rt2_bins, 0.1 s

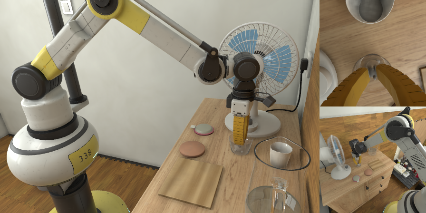R 680 176 40, 0 0 -100, -9 -100 0, 14. Camera 751 -536 522, -41 80 -44, 91 41 -9

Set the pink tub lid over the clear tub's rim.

0 128 128 134 128 128 128 225
